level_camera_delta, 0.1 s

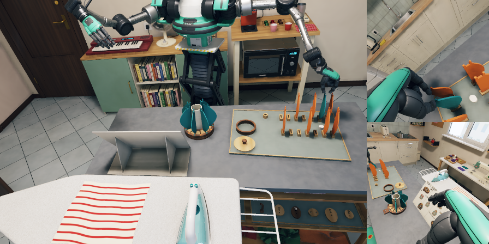R -422 425 1205, 38 90 18, 45 -1 -89, 96, tips 15 -12 123, 21 106 124, 4 106 125, -13 107 122, -28 104 102. L 639 782 1080, 0 100 1, -98 0 20, 5, tips 15 -32 125, 16 -61 126, 6 -43 74, -9 -40 66, -21 -39 59. Base. Camera 1764, -8 63 77, 99 13 0

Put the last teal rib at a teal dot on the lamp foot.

R500500500t500500500i500500500m500500500r500500500 L500526500499501501500t500500500i500500500m500500500r500500500l500500500 B500500500
